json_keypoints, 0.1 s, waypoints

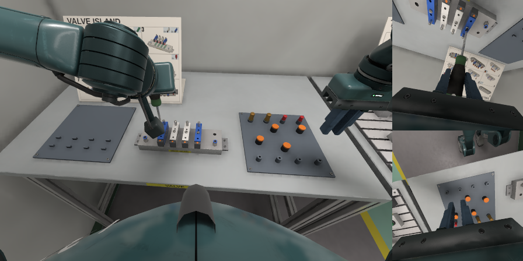R 363 -305 151, 0 1 -100, 6 100 0, 15. L 440 100 204, 75 6 -66, -10 100 -2, 32. Base. Head 0 48. Camera 108 0 428, 67 0 -74, 0 -100 0
{"right": {"points": [363.3, -306.1, 271.5, 361.7, -323.1, 151.4, 364.0, -287.8, 151.6]}, "left": {"points": [350.5, 92.7, 283.3, 437.9, 125.9, 203.7, 443.0, 73.8, 204.8]}, "base": [0.0, 0.0, 0.000], "head": [0.000, 0.838]}

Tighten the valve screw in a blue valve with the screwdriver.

{"right": {"points": [363.9, -306.0, 271.4, 362.2, -323.0, 151.3, 364.5, -287.8, 151.5]}, "left": {"points": [353.2, 93.3, 281.6, 439.3, 118.6, 199.7, 443.0, 80.7, 200.7]}, "base": [0.2, -0.5, 0.000], "head": [-0.006, 0.835]}
